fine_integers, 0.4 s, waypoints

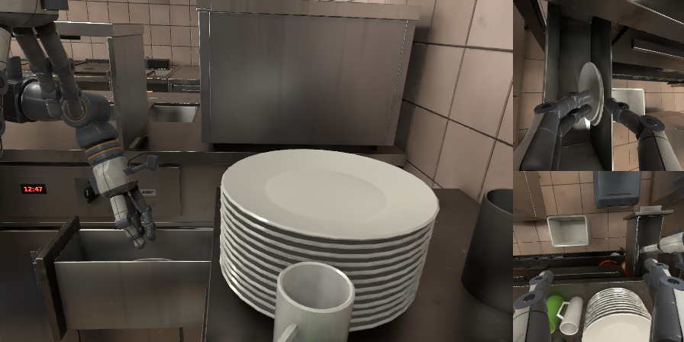R 583 -222 1149, 0 0 -100, 0 100 0, 126, tips 0 -75 146, 12 74 147, -12 74 147. L 621 -14 884, 39 -31 -87, -5 -95 31, 16, tips 0 17 145, 12 -16 146, -12 -16 146. Camera 774 -590 1244, 8 93 -37, 100 -7 4
58275,-22171,114860,-9,-31412,-5,12610,0,-7487,14559,1152,7361,14675,-1151,7361,14675,62142,-1364,88408,27631,191,5708,1638,0,1729,14517,1152,-1601,14586,-1152,-1637,14614

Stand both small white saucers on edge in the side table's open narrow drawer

58258,-22165,114870,-9,-31423,-2,12610,0,-7487,14560,1152,7360,14675,-1151,7360,14675,60787,1687,95599,27621,196,5707,1795,0,1796,14517,1151,-1710,14587,-1151,-1693,14612
